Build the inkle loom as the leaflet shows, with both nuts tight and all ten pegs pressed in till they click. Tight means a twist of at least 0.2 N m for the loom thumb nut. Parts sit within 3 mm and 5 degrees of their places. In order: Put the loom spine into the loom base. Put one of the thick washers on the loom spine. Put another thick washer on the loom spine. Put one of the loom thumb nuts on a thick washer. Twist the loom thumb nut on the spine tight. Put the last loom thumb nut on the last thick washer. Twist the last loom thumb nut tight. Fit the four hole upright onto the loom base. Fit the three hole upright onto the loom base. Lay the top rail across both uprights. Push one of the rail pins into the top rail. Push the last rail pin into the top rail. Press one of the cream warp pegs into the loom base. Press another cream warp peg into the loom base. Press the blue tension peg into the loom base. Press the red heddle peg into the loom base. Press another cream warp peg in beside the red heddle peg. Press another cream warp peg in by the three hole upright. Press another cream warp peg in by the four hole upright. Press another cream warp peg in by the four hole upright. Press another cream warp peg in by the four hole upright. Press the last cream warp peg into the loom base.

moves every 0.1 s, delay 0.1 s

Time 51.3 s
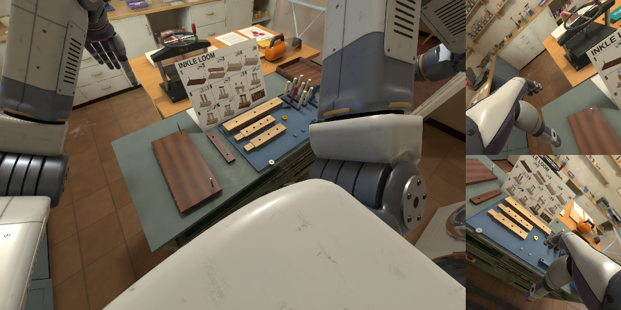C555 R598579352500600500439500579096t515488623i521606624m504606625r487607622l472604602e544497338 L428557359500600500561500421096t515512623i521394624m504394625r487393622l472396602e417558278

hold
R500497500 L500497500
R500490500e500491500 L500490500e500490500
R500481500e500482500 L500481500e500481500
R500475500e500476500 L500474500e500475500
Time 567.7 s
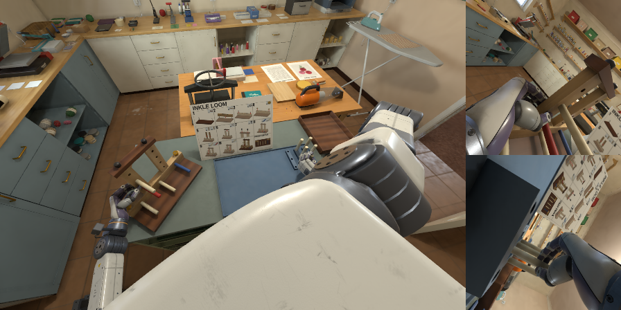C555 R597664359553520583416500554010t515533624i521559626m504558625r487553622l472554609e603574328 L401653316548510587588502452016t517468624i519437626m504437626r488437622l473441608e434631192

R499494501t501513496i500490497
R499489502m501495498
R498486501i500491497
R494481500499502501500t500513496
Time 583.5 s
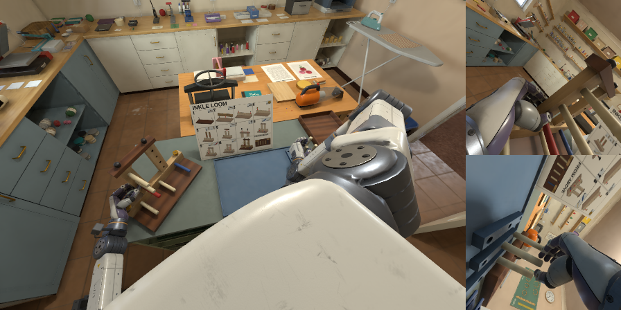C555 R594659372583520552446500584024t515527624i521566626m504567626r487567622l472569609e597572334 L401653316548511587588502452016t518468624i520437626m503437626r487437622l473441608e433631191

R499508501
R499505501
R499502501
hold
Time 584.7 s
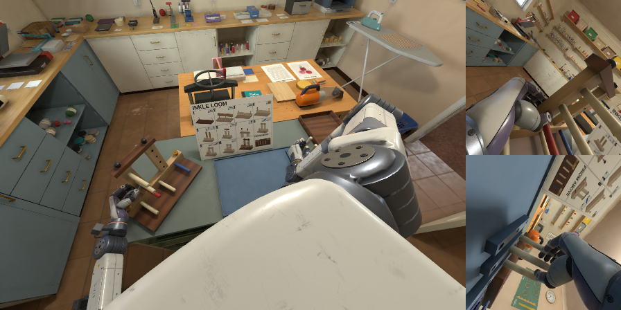C555 R594663372583520552446500584024t515527624i521566626m504567626r487567622l472569609e595574335 L401653316548511587587502452016t518468624i520437626m503437626r487437622l473441608e433631191

hold
Rt500505500i500494500m500494500r500495500l500495500
hold
Ri500493499m500494499r500495500l501495500
Rt500504500i500495499m500495499r500495500l501494500
Rt500504500i500496500m500496500r500495500
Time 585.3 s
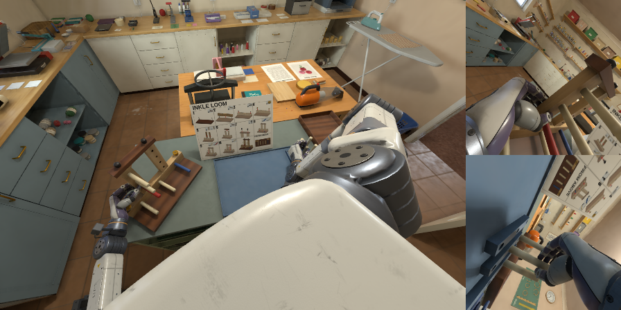C555 R594663372583520552446500584014t515531624i521560625m504561625r487562622l472564609e595574335 L401653316548511587587502452016t518468624i520437626m503437626r487437622l473441608e433631191

Rt500506498i500497499m500499499r500493500l500494500
Rt502517494i499492497m500497498
Rt503525490i499487495m501494497
Rt502522491i499488495
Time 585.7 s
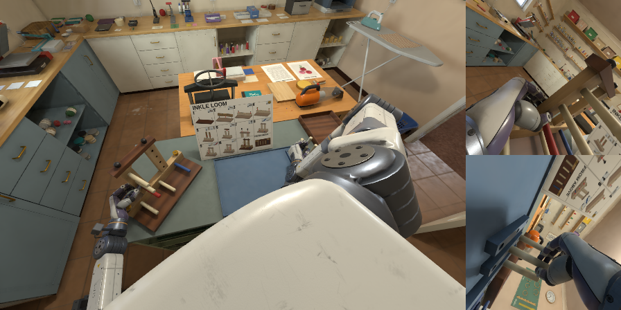C555 R594663372583520552446500584011t515534624i521560625m504560625r487555622l472557609e595574335 L401653316548511587587502452016t518468624i520437626m503437626r487437622l473441608e433631191

Rt502522492i499486495m501492497r500499500l500499500
Rt502521492
Rt502520493l500499500
Rt502519493
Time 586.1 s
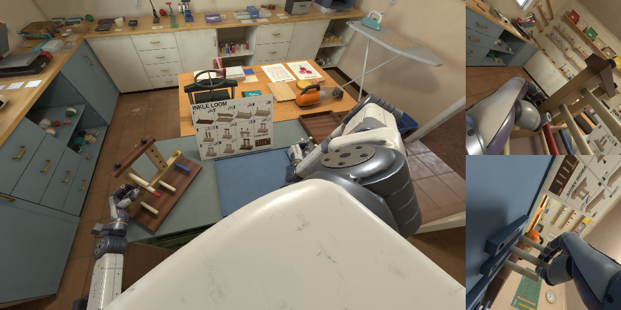C555 R594663372583520552446500584010t515535624i520560625m505560625r487554622l472556609e595574335 L401653316548511587587502452016t518468624i520437626m503437626r487437622l473441608e433631191

Rt502518493i500487495m500493497
R499498501t502517494i500488496
R500494500t502516494
R500489500i499489496
R498485500t501516495 Li500519493
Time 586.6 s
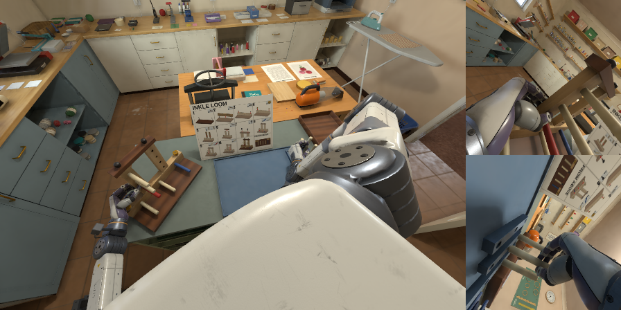C555 R594661372583520552446500584010t515534624i521559626m504560625r487554622l472556609e596574334 L401653316548511587587502452016t518468624i520437626m503437626r487437622l473441608e433631191

R493481500499501502500
R485480498498504504500
R467487494496509510500
R450495491494514515500m500495498 Lt501469486m501509497
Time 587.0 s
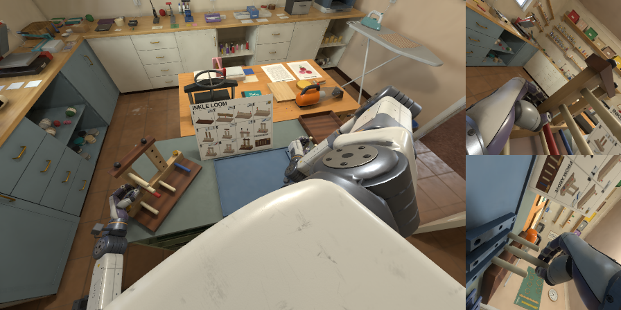C555 R590654371584525549450500586010t515534624i521559625m504559625r487554622l472556609e599568333 L401653316548511587587502452016t518468624i521437626m503437626r487437622l473441608e433631191

R438500488492516519500t502515495i500490497e481508514
R436501487491517520500e477509516
R435500486491518521500e475510516
R436500486491518521500e474512514
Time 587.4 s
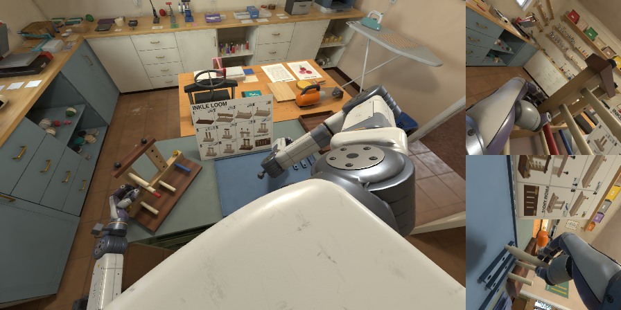C555 R566655364582551526470499595010t515534624i521559626m504559625r487554622l472556609e593570338 L401653316548511587587502452016t518468624i521437626m504437626r487437622l473441608e433631191

R435500487491518521500t501514495e472513514
R434501487490518521500i499491497e471513513
R435502487490518521500t501513496e470514511
R437502487491517520500e472513509
